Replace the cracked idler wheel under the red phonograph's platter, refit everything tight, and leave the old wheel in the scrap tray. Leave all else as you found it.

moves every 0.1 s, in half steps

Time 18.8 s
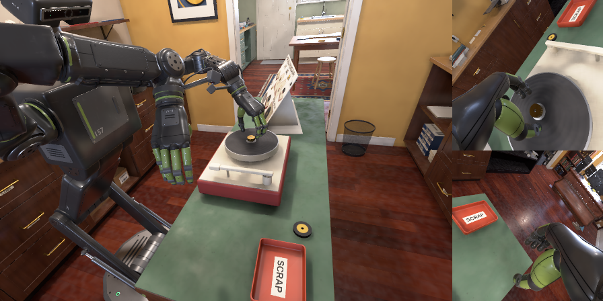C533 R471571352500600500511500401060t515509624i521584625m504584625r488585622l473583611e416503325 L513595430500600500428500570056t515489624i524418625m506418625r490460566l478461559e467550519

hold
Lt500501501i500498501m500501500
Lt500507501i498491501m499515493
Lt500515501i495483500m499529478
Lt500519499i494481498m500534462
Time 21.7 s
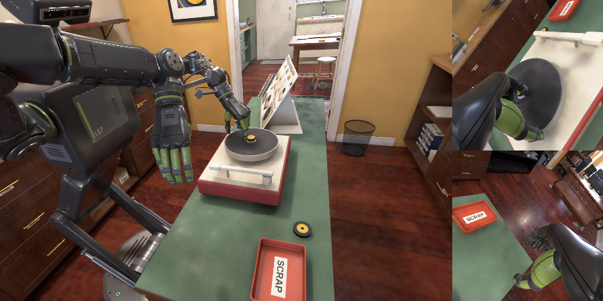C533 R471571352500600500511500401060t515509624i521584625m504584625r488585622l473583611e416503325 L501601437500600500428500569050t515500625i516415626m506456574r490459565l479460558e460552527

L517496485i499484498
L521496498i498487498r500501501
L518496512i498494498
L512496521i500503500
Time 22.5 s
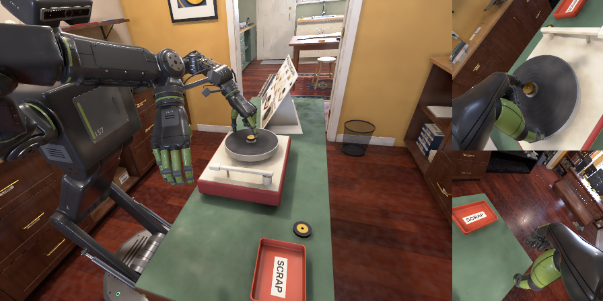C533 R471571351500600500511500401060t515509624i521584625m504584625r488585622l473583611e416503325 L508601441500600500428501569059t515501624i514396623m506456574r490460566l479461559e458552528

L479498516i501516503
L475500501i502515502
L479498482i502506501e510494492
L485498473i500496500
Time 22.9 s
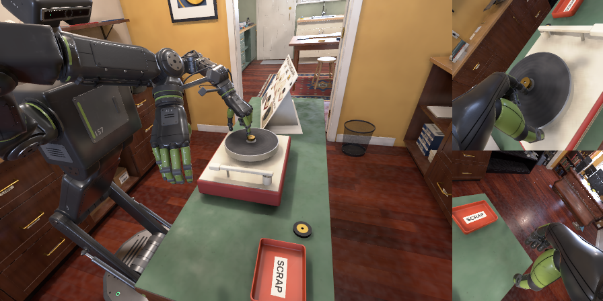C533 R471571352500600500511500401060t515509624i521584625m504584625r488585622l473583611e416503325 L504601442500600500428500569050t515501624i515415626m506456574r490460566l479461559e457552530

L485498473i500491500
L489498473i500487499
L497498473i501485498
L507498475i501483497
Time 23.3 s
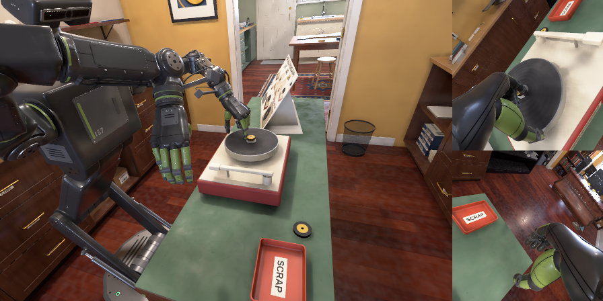C533 R471571352500600500511500401060t515509624i521584625m504584625r488585622l473583611e416503325 L501601438500600500428500569049t515501624i515416627m506456574r490460566l479461559e460552527

L515498483i500483497
L521498498i499488497
L518498514i499499500
L512496523i499506501
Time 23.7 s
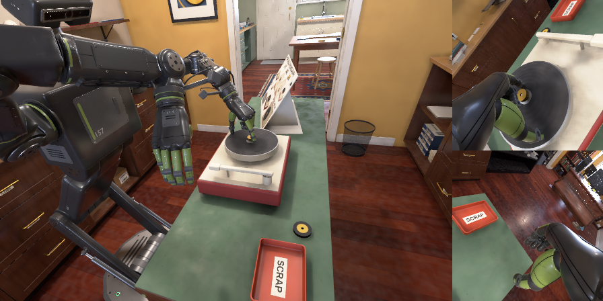C533 R471572351500600500511500401060t515509624i521584625m504584625r488585622l473583611e416503325 L506601436500600500428500569059t515501624i516398623m506456574r490460566l479461559e462552525

L510496524i499508502
L507498526i499511502
L499498526i499514503
L487500524i500515503
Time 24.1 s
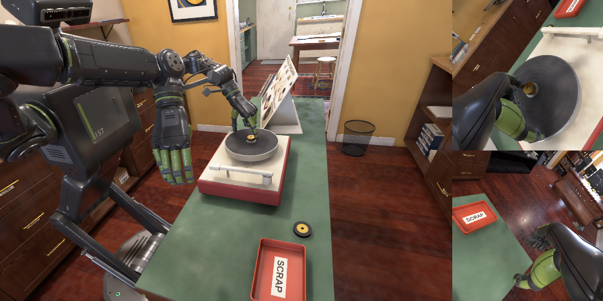C533 R471571351500600500511500401060t515509624i521584625m504584625r488585622l473583611e416503325 L508601441500600500428500569058t515501624i514399624m506456574r490460566l479461559e459552528

L477500516i501515503
L474500499
L479498482i501502500
L485498473i500495499
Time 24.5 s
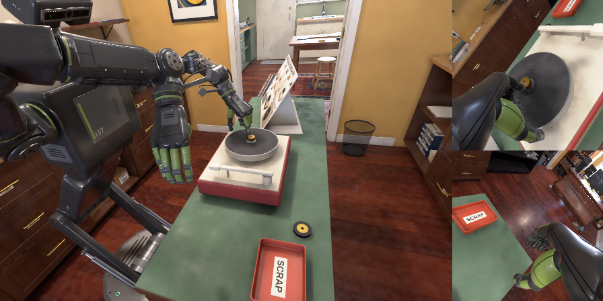C533 R471571352500600500511500401060t515509624i521584625m504584625r488585622l473583611e416503325 L504601442500600500428500569050t515501624i515415626m506456574r490460566l479461559e457552530

L487498471i501491499
L491498472i501487499
L497498473i501484498
L506498477i500482498
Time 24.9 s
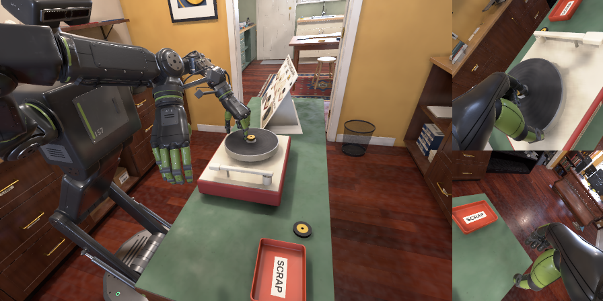C533 R471571352500600500511500401060t515509624i521584625m504584625r488585622l473583611e416503325 L502601438500600500428500569049t515501624i516417627m506456574r490460566l479461559e460552527

L517498483i500482497
L521496496i499487497
L516496511i499497499
L512496521i499505501e492492509
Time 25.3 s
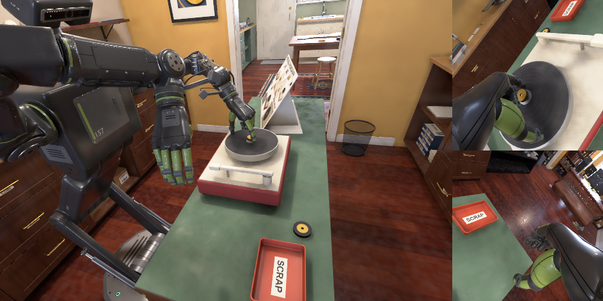C533 R471572351500600500511500401060t515509624i521584625m504584625r488585622l473583611e416503325 L506601436500600500428500569059t515501624i516397623m506456574r490460566l479461559e462552525

L508498524i499508502
L503500525i499510502
L499500528i499513503
L489500524i500515503
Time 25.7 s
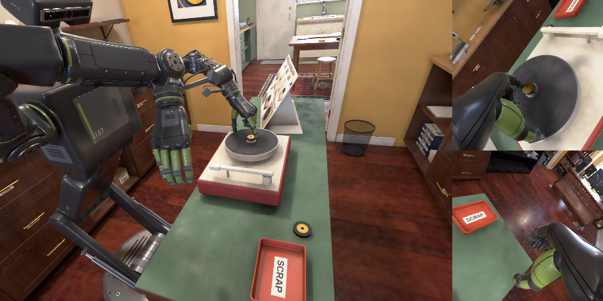C533 R471571351500600500511500401060t515509624i521584625m504584625r488585622l473583611e416503325 L508601441500600500428500569059t515501624i514398624m506456574r490460566l479461559e458551528

L477500516i501515503
L473500501i502512502
L479498482i501505500
L485496473i500496499
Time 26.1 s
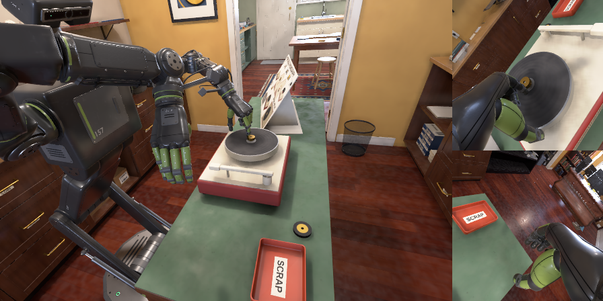C533 R471571352500600500511500401060t515509624i521584625m504584625r488585622l473583611e416503325 L504601442500600500428500569050t515501624i515415626m506456574r490460566l479461559e457552530

L485496471i501491499
L489498470i501487499
L495498471i501484499
L507498475i501483498
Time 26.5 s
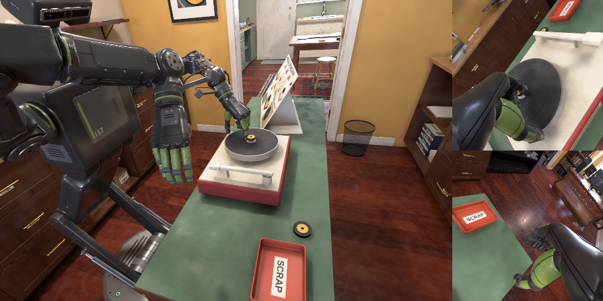C533 R471571352500600500511500401060t515509624i521584625m504584625r488585622l473583611e416503325 L501601437500600500428500569051t515501624i516413626m506456574r490460566l479461559e460552527

L517498483i500484497
L521498498
L516498511i499501500
L515496515i499506501
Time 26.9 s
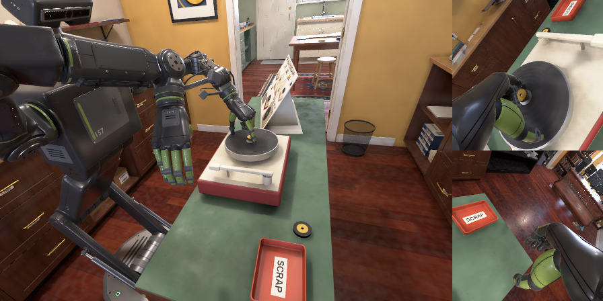C533 R471571352500600500511500401060t515509624i521584625m504584625r488585622l473583611e416503325 L506601436500600500428500569058t515501624i516398624m506456574r490460566l479461559e462552525

L519496510i499507502
L520498490i499508502
L518498469i499507501
L510496469i500503500
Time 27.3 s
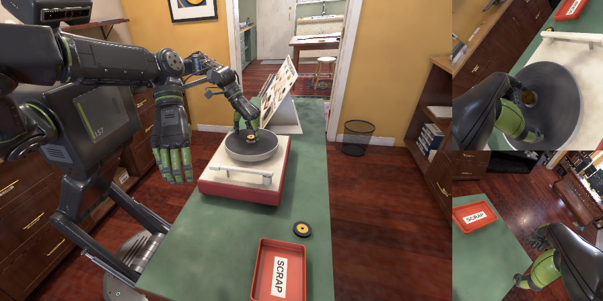C533 R471571352500600500511500401060t515509624i521584625m504584625r488585622l473583611e416503325 L511601434500600500428500569054t515501624i515406626m506456574r490460566l479461559e464552522

Li500499500
Li500498500
hold
hold
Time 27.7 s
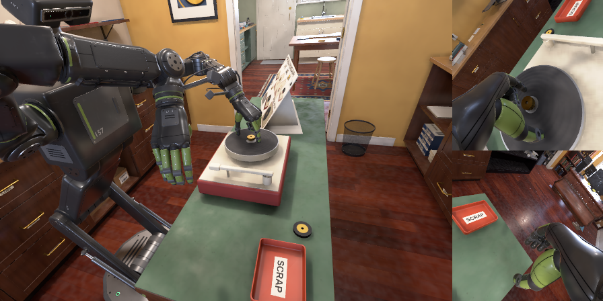C533 R471571352500600500511500401060t515509624i521584625m504584625r488585622l473583611e416503325 L511601433500600500428500569055t515501624i515406626m506456574r490460566l479461559e465553521

L491500506
L481500517e487494516
L480500529e479490525
L489498535e477496524
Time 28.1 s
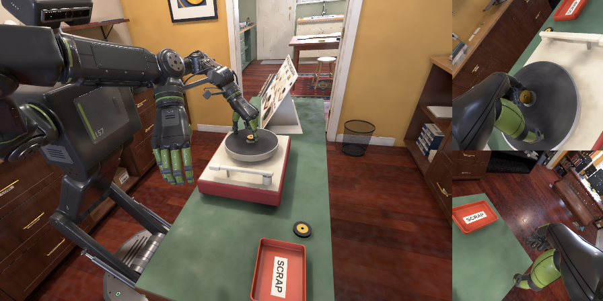C533 R471571352500600500511500401060t515509624i521584625m504584625r488585622l473583611e416503325 L508601436500600500428500569055t515501624i515404625m506456574r490460566l479461559e462551525

L493498535
L494500531i500506501
L487500524i501509502
L479500514i501509502
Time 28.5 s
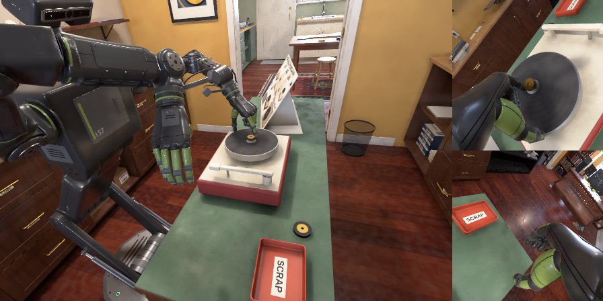C533 R471571352500600500511500401060t515509624i521584625m504584625r488585622l473583611e416503325 L508601443500600500428500569056t515501624i514403625m506456574r490460566l479461559e457551529

L476498498i502507501
L479496482
L483498472
L484500468i502496500
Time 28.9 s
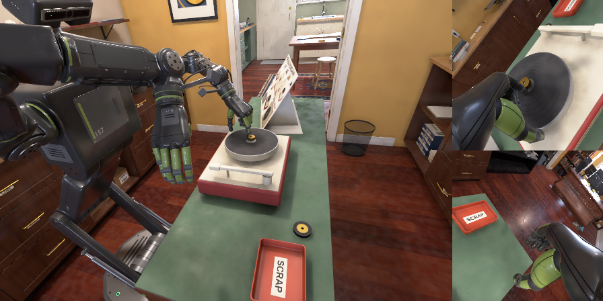C533 R471571352500600500511500401060t515509624i521584625m504584625r488585622l473583611e416503325 L504601442500600500427501568049t515501624i514416626m506456574r490460566l479461559e457552529

L488500467i502491500
L496500469i502486499
L507500475i501484498
L517498485i500483498
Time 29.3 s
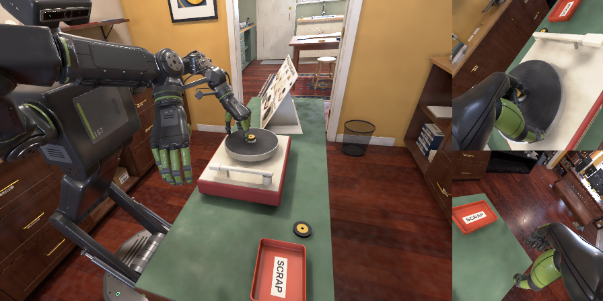C533 R471571351500600500511500401060t515509624i521584625m504584625r488585622l473583611e416503325 L502601436500600500428500569052t515501624i517411626m506456574r490460566l479461559e461552526

L521498498i499487498
L518496512i499493498
L512496521i499499499
L510496524i498504500
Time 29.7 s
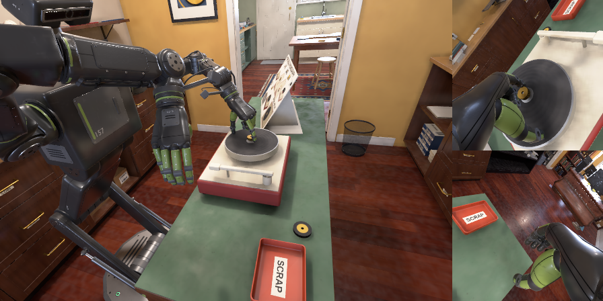C533 R471571352500600500511500401060t515509624i521584625m504584625r488585622l473583611e416503325 L507601437500600500428500569059t515501624i517396623m506456574r490460566l479461559e461552526

L505498525i498508502
L499500526i498511503
L490500522i499512503
L479498516i500512502
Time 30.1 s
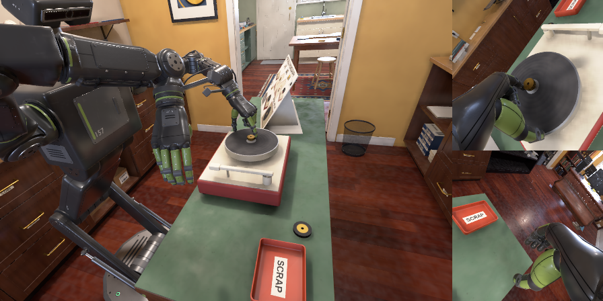C533 R471571352500600500511500401060t515509624i521584625m504584625r488585622l473583611e416503325 L508602443500600500428500569056t515501624i514402625m506456574r490460566l479461559e457552529

L477498502i501509501
L481498484
L484498475i501498500
L485498471i502494500
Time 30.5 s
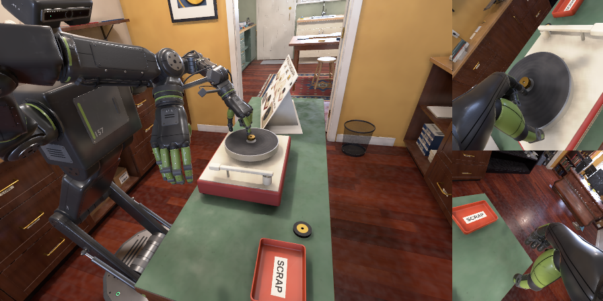C533 R471571352500600500511500401060t515509624i521584625m504584625r488585622l473583611e416503325 L504601442500600500427500569050t515501624i513415626m506456574r490460566l479461559e457552530

L488500467i502490500
L492500466i502485499
L503500472i503482498
L516500479i502480497e518494481
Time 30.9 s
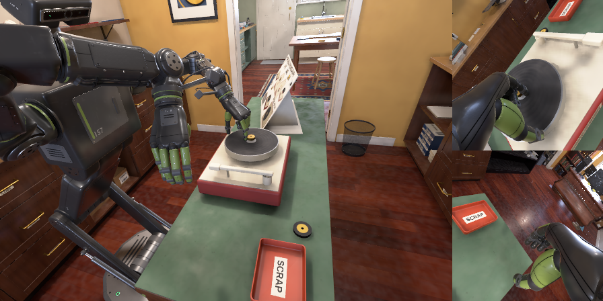C533 R470571352500600500511500401060t515509624i521584625m504584625r488585622l473583611e416503325 L502601436500600499428501569051t515501624i517413627m506456574r490460566l479461559e461553526

L523500496i500482497
L522498514i499491498
L514496523i498504500
L508494524i498509501
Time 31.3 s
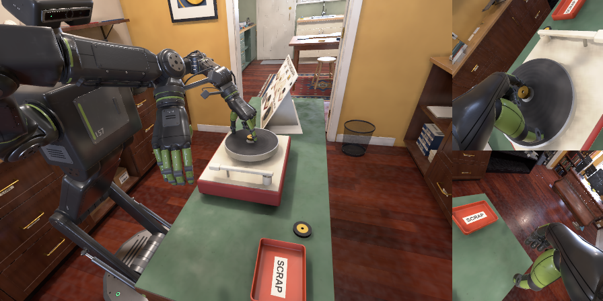C533 R471571352500600500511500401060t515509624i521584625m504584625r488585622l473583611e416503325 L507602438500600500428500569060t515501624i517395623m506456574r490460566l479461559e461552526

L502496523i498512502
L498498524i498514503
L488498522i500515503
L477498516i501513502
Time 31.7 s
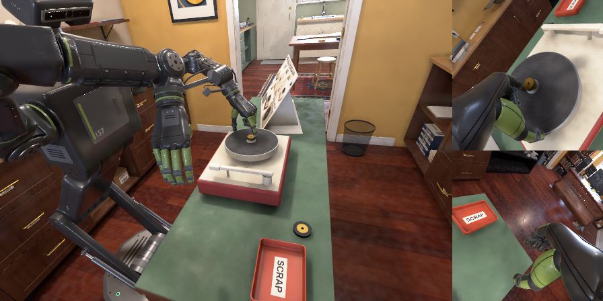C533 R471571352500600500511500401060t515509624i521584625m504584625r488585622l473583611e416503325 L507601443500600500428500569054t515501624i513406625m506456574r490460566l479461559e457552530

L476498500
L483496483i501499500
L487498473i501494500
L485498471i501492500
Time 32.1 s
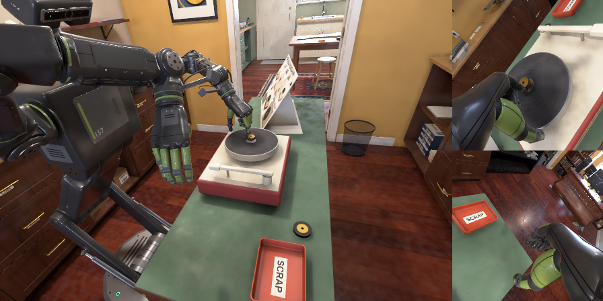C533 R471571352500600500511500401060t515509624i521584625m504584625r488585622l473583611e416503325 L504601442500600500427500569050t515501624i514416626m506456574r490460566l479461559e457552529

L487500469i502488499
L494500468i502485498
L505500472i501483497
L518498481i500482497
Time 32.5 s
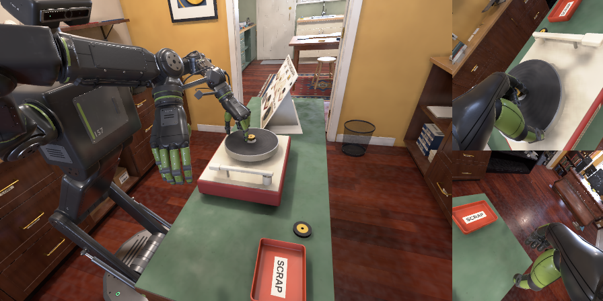C533 R471571352500600500511500401060t515509624i521584625m504584625r488585622l473583611e416503325 L502601436500600500428500569053t515501624i517408626m506456574r490460566l479461559e461552526

L523498498i499488497
L518498514
L515496515i499504501
L519496508i499508502
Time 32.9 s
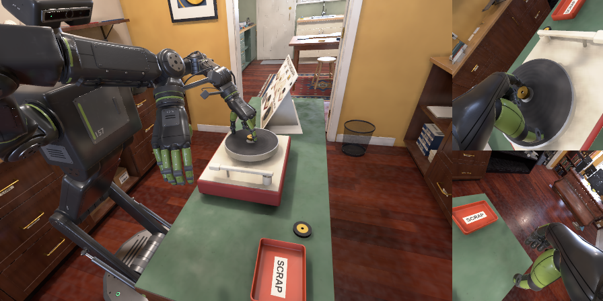C533 R471571352500600500511500401060t515509624i521584625m504584625r488585622l473583611e416503325 L507602437500600500428500569059t515501624i516397623m506456574r490460566l479461559e461552526

L518496489i499510503
L516498470i499509502
L509498471i500503501e521496475
Le508494491
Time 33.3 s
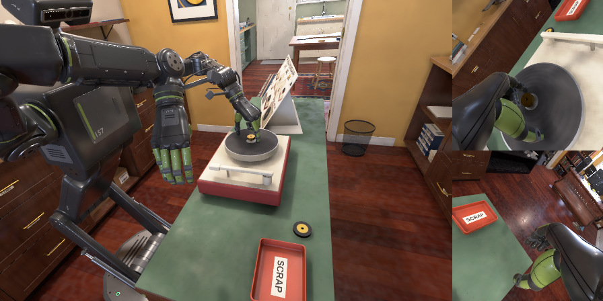C533 R471571352500600500511500401060t515509624i521584625m504584625r488585622l473583611e416503325 L511602433500600500428500569054t515501624i515407626m506456574r490460566l479461559e465552521

Li500498500
hold
hold
hold
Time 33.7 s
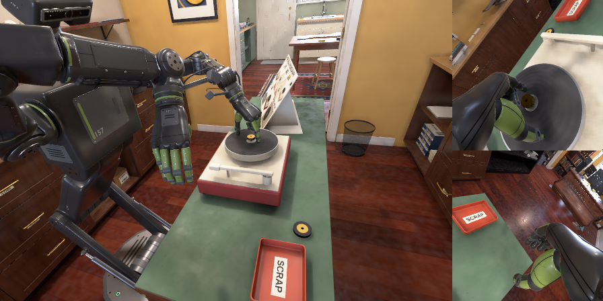C533 R471571352500600500511500401060t515509624i521584625m504584625r488585622l473583611e416503325 L511601433500600500428500569055t515501624i515405626m506456574r490460566l479461559e465552522

L505496493t500492500i500506500
L511494486t500488500i500510500
L509494485t500488500
L506494489t500489500i500509500
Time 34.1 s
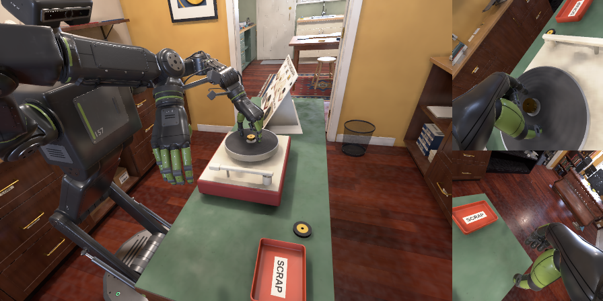C533 R471571352500600500511500401060t515509624i521584625m504584625r488585622l473583611e416503325 L513601431500600500428500569040t515491625i515414626m506456574r490460566l479461559e466552519

Lt499490500i500509500
L498496498500498500500t500491500i500509500
Lt500491500i500512500
L498496498500498500500t500491500i500514500
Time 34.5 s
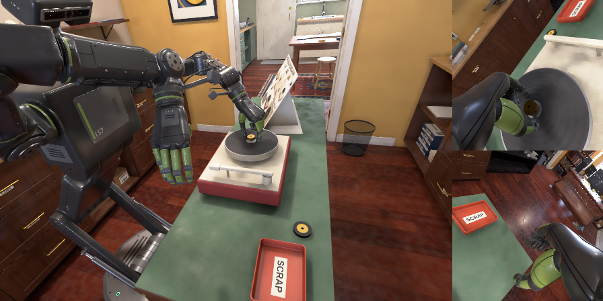C533 R471571352500600500511500401060t515509624i521584625m504584625r488585622l473583611e416503325 L514601431500600500427500569024t515480625i515425626m506456574r490460566l479461559e467552519

L498498498500496500500t500490500i500513500
Lt500496500i500508499
L498498500500496500500t500500499
L498498500500490500500t501493498i502510497m500500499r500500499l500499499
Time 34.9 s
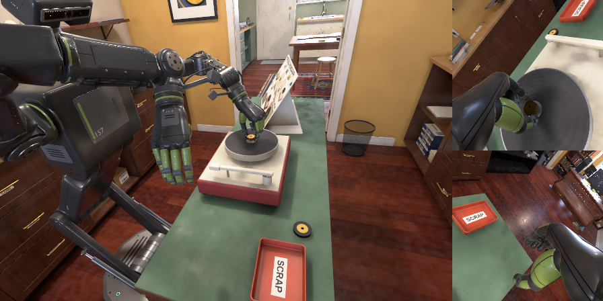C533 R471571352500600500511500401060t515509624i521584625m504584625r488585622l473583611e416503325 L514601431499600500425500567014t515475625i515435626m506456574r490460566l479461559e467552518

L498498500500468498500t502486496i503515495m500500497r500500497l501500497
L496496501502444500500t502482495i503518494
L496496499502424500500m500500497r500500497l501499497
L496496499500410500500i502518494m500500497r500500497l501500497e535492442
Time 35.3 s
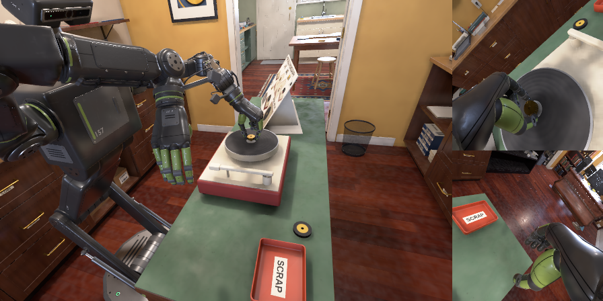C533 R471571352500600500511500401060t515509624i521584625m504584625r488585622l473583611e416503325 L514601431499600500406499533012t515473624i516436625m506456571r490460563l479461556e470552514

L498494500500404498500m500500497r500500497
L498492500502408498500m500500497r500500497l500500498
L498490498502424500500
L496488497502446500500m500500497r500499497l500499498
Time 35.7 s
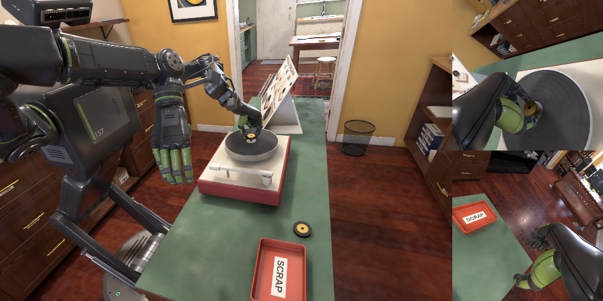C533 R471571352500600500511500401060t515509624i521584625m504584625r488585622l473583611e416503325 L514600431500600499405500468012t515473624i515436625m506456568r491460560l479460554e478552499

L496484497502472500500
L496478497
L496472499500498500500m500500497r499499499l500499499e503484494
Re502498500 L498468500e500470498
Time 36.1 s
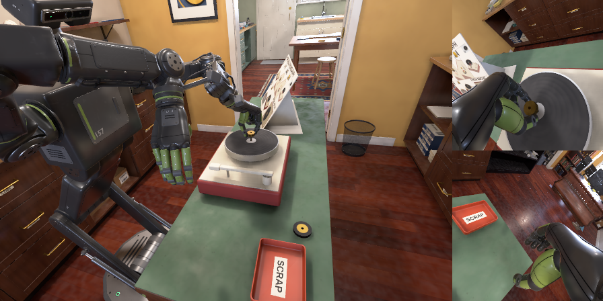C533 R471571352500600500511500401060t515509624i521584625m504584625r488585622l473583611e416503325 L514596431500600500410500456012t515473624i515436625m506456565r490459557l479460552e479550495

L498468500e498464498
Re500504500 L498474500m500499499r500499499l500499499e498476498
L498482500e500488498
hold
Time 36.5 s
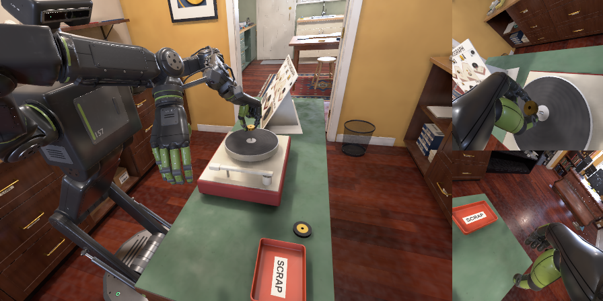C533 R471571352500600500511500401060t515509624i521584625m504584625r488585622l473583611e416503325 L514590431500600500410500456012t515473624i515436625m506455563r490458556l478458551e479544495

Lr500498499
hold
L494496499500502500500
L481496492500510500500
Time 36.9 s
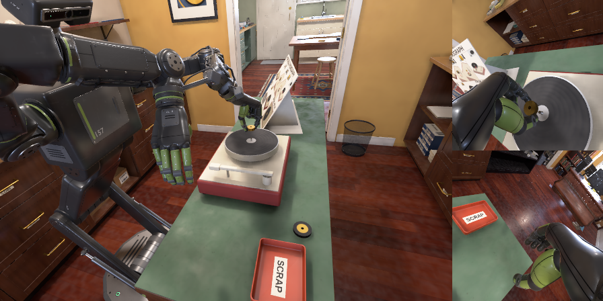C533 R471571352500600500511500401060t515509624i521584625m504584625r488585622l473583611e416503325 L514591431500600500410500456012t515473624i515436625m506455563r490457556l478458551e479544495

L466500484500522500500
L443504467500540500500
L421506453500554500500
L406504446500562500500
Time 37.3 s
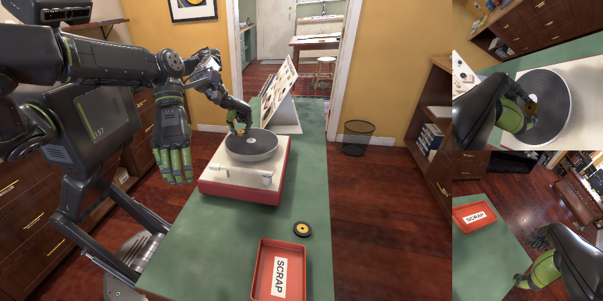C533 R471571352500600500511500401060t515509624i521584625m504584625r488585622l473583611e416503325 L502592424500600500401500483012t515473624i515436625m506455563r490457556l478458551e479545496

L402506445500564500500e503502494
L417528456500552500500e504510489
L437552468500534502500e505522483
L457566478500516502500
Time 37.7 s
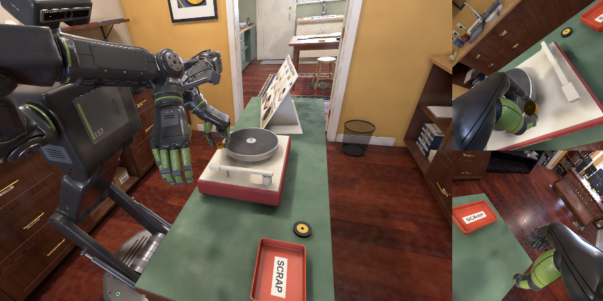C533 R471571352500600500511500401060t515509624i521584625m504584625r488585622l473583611e416503326 L484598414500600500402500522012t515473624i515436625m506455563r490457556l478458551e480547493

L474566487
L487550493
L494528499498500500500
L498510502
